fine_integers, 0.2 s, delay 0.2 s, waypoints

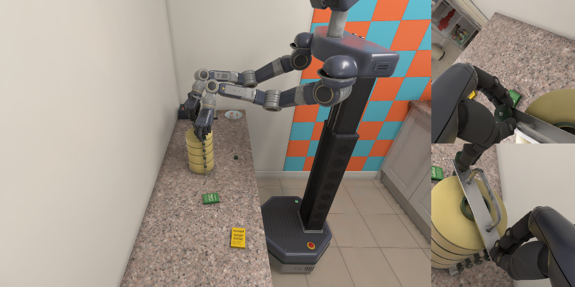R 637 -64 257, -1 1 -100, 47 88 0, 0, tips 15 46 123, 24 49 125, 6 49 124, -10 42 58, -21 40 53. L 586 99 256, 0 0 -100, -32 -95 0, 16, tips 15 -32 124, 24 -59 125, 7 -66 125, -10 -42 56, -22 -42 51. Base. Camera 474 1012 872, 4 -81 -58, -100 -3 -3
63709,-6361,25666,-7614,-30408,-57,0,1502,4607,12296,2359,4865,12502,601,4859,12448,-973,4166,5818,-2116,4033,5276,58593,9884,25586,-30997,5016,11,1565,1515,-3200,12358,2365,-5938,12475,652,-6592,12536,-971,-4244,5615,-2199,-4168,5077,0,0,0

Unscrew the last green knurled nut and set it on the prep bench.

63653,-6336,25628,-7658,-30492,60,0,1602,5121,12095,2247,4550,12391,593,4729,12391,-975,4244,5725,-2079,4032,5261,58486,9764,25552,-31177,4551,103,127,1562,-3893,12186,2267,-5538,12399,618,-6032,12378,-978,-4265,5595,-2160,-4174,5098,-26,-25,-3
